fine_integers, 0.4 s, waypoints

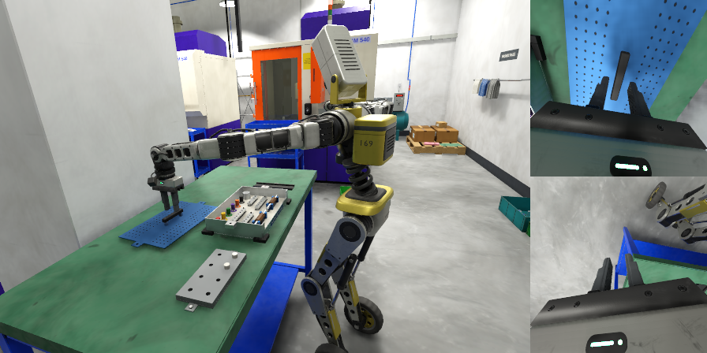R 300 -385 147, 0 0 -100, -68 73 0, 24. L 489 545 64, -1 0 -100, 97 24 -1, 34. Base. Camera -376 1052 478, 60 -74 -32, -79 -61 -5
30012,-38472,14726,-11489,29227,28,2410,48895,54512,6418,-19381,-24677,65,3419,0,0,0

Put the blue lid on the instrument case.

30019,-38483,14723,-11488,29228,32,2410,48923,54615,3272,-19406,-24704,-20,3419,5,2,-2
